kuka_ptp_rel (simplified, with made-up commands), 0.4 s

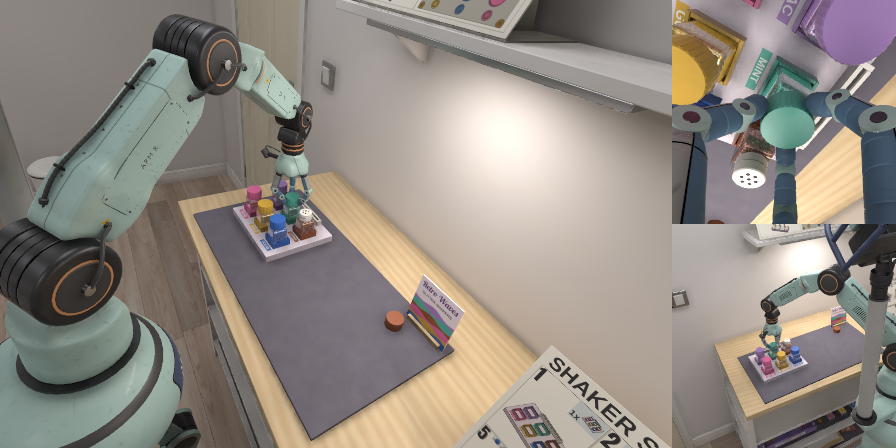R joints -30 42 81 -3 53 32, 507 296 107, 0 0 -100, 100 -2 0, 36, tips 0 -22 146, 23 14 146, -24 16 145. Torso joints 315. Base. Camera 89 -485 685, 49 64 -60, 84 -54 10

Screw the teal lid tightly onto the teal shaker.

PTP_REL {A1 -0.13, A2 0.20, A3 -0.36, A4 0.00, A5 0.17, A6 47.36}
GRIP(21.6)
